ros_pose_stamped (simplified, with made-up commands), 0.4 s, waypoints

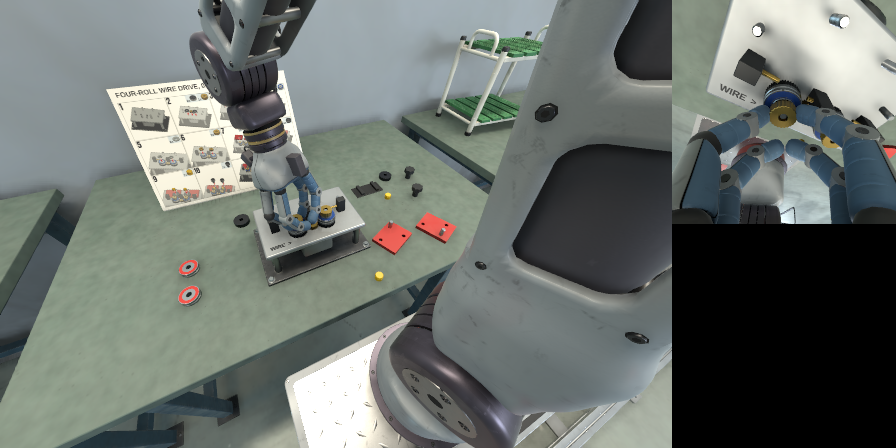R 616 97 126, -22 -15 -96, 54 -84 0, 20, tips 18 -18 147, 18 18 146, -18 9 144, -18 -8 143. Base. Head -24 48. Camera 316 158 443, 61 -27 -74, -41 -91 0
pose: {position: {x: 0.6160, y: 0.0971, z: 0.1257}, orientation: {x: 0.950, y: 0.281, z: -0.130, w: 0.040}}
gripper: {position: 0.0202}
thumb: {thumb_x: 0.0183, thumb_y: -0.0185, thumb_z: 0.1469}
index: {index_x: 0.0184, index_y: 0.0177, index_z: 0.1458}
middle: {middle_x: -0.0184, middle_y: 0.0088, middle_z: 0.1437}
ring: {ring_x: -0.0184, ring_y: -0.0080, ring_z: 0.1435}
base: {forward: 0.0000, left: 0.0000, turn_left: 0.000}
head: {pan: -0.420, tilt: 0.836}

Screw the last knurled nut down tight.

pose: {position: {x: 0.6137, y: 0.0975, z: 0.1245}, orientation: {x: 0.966, y: 0.221, z: -0.134, w: 0.031}}
gripper: {position: 0.0051}
thumb: {thumb_x: 0.0183, thumb_y: -0.0120, thumb_z: 0.1450}
index: {index_x: 0.0184, index_y: 0.0143, index_z: 0.1460}
middle: {middle_x: -0.0184, middle_y: 0.0134, middle_z: 0.1454}
ring: {ring_x: -0.0184, ring_y: -0.0126, ring_z: 0.1453}
base: {forward: 0.0000, left: -0.0002, turn_left: 0.000}
head: {pan: -0.423, tilt: 0.836}
